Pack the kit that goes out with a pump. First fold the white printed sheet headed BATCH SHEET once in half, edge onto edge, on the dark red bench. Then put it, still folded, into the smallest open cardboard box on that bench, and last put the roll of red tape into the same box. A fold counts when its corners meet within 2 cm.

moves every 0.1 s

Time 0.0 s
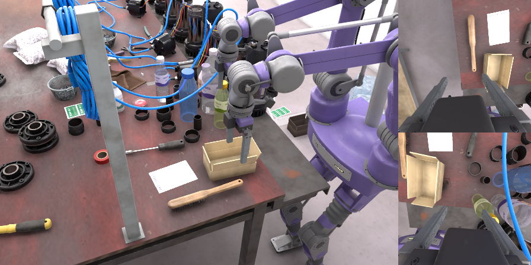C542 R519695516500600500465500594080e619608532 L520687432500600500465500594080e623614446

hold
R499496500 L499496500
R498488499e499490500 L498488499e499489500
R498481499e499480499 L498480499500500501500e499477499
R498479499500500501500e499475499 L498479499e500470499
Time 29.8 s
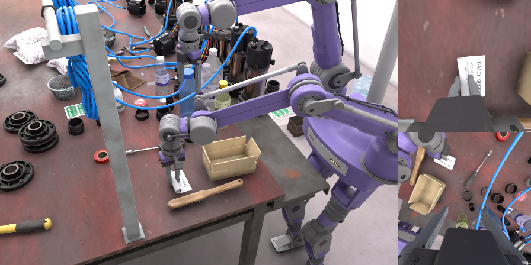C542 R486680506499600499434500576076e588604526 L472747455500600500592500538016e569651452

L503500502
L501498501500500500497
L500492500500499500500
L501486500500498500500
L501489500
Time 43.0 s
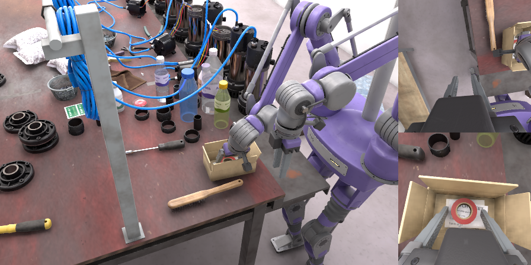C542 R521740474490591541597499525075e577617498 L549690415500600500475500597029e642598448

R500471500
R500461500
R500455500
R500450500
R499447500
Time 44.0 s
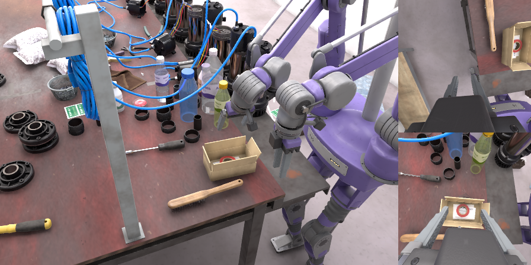C542 R521699474490591541597499525075e595603515 L549690415500600500475500597029e642598448

hold
hold
hold
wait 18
R505508503494500498460
R510517506488501497460
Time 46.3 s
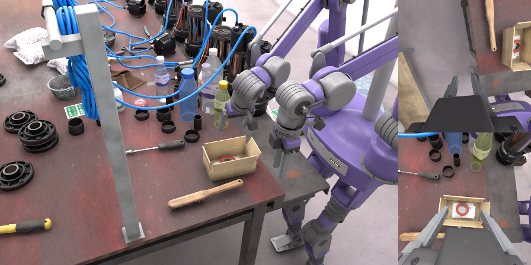C542 R522702475492593536597499525071e595603516 L549690415500600501475500597029e642598448

R513520508485501497460
R513520507485501496460
R512520506486501496460
R511520505486501497466 L500500499
R511521505487501497500
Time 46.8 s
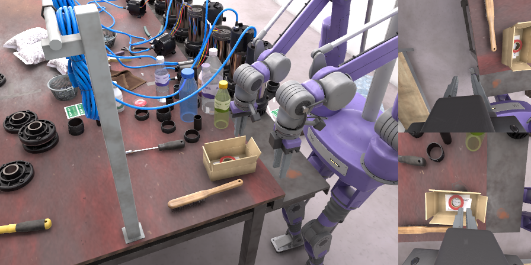C542 R529713478497600509597500523000e601600524 L549690415500600501475500597029e642598448

R510524505490501497500
R506528504493500498500
R503531501496500499500
R501533500498500499500
R501533500
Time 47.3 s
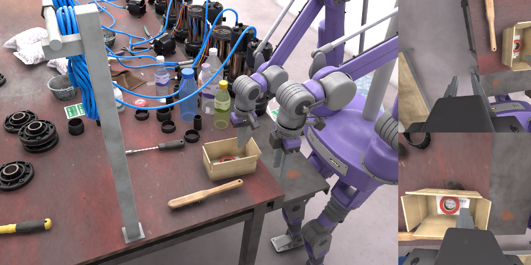C542 R531729480500600499597500522000e595602521 L549690415500600500475500597029e642598448

R500531500
R500528500
R500524500
R500520500
R500512500
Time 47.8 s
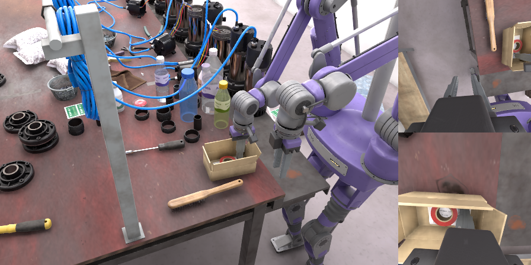C542 R532743479500600499597500522000e584608514 L549690415500600500475500597029e642598448

hold
hold
hold
R500501501
R500504501501501500500
R500505501
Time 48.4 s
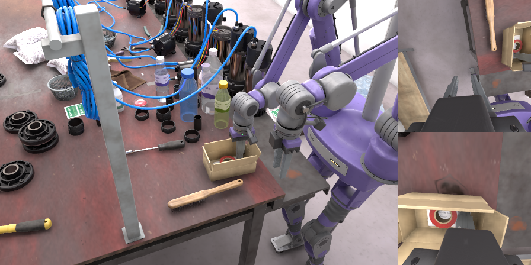C542 R532743480500600500597500522000e582608513 L549690415500600500475500597029e642598448

R500504500
R500503500
R500504500
R500504500
R500503500
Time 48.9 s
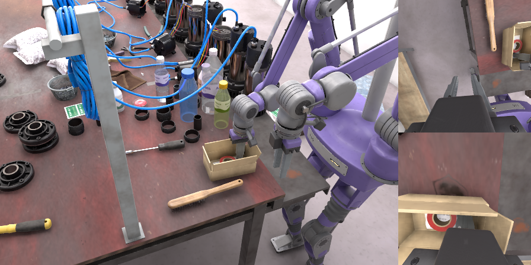C542 R532746480500600500598500522000e581610512 L549690415500600500475500597029e642598448

R500503500
R500504500
R500500500
hold
hold
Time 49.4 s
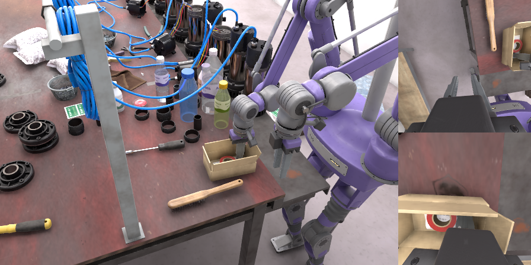C542 R532746480500600500598500522000e580610512 L549690415500600500475500597029e642598448

hold
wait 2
R500501500
R500502500500499500500
R498502502500497500500
R497502504500495500500
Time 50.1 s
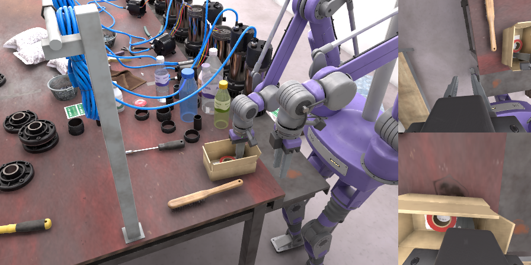C542 R531746480500600500597500525000e580610512 L549690415500600500475500597029e642598448

R496502504500494500500
R495502505500494500500
R495502505500495500500
R496502504501495500500
R498498502
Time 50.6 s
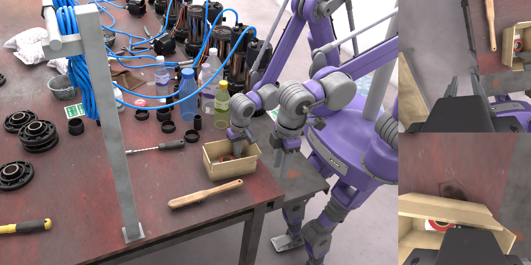C542 R530746482500600500594500534000e580610512 L549690415500600500475500597029e642598448

R499490501
R500474500
R501460499500501500540
R502452499500502500540
R501449499500502500540
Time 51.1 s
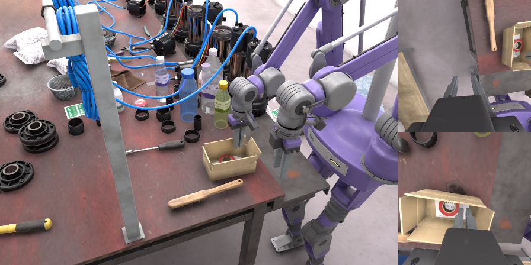C542 R530727482500600501595499533012e592603520 L549690415500600500475500597029e642598448

R500447499499501501540
R500449499499500501531
R501468500500500500500
hold
hold
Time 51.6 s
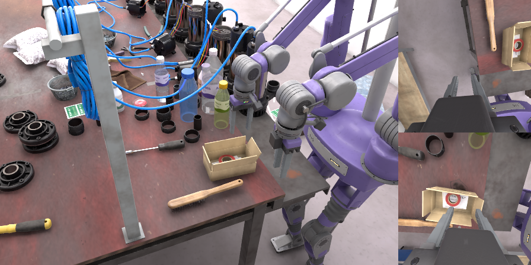C542 R530711482500600500595500532050e606599528 L549690415500600500475500597029e642598448

R499500499
R500496499500500500530
R501481500
R500464500
R500456500
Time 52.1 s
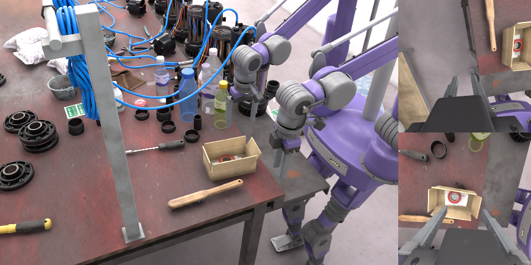C542 R530700482500600500595500532080e610598530 L549690415500600500475500597029e642598448

R500458500
R500474500
R500491500
hold
hold
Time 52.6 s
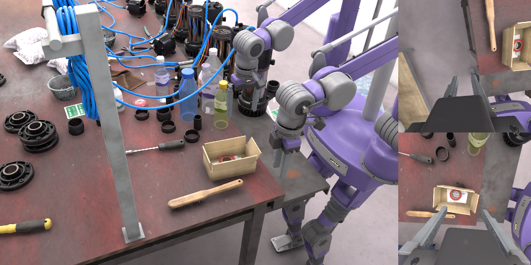C542 R530690482500600500595500532080e615598533 L549690415500600500475500597029e642598448

hold
hold
hold
hold
hold
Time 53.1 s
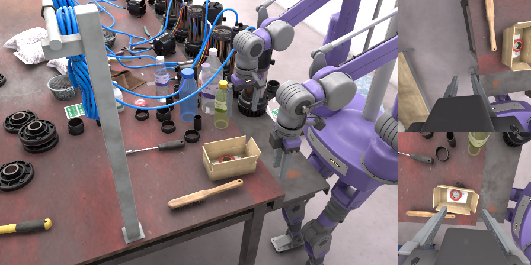C542 R530691482500600500595500532080e615598533 L549690415500600500475500597029e642598448

done
